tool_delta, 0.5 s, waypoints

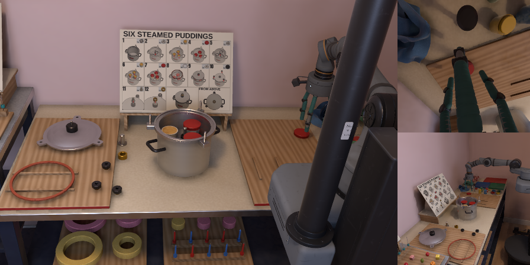R 482 798 1360, 0 100 0, 49 0 -87, 85. Base. Camera 864, 4 54 84, 100 -7 0

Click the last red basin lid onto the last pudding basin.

R498499536500500500494 B500500500
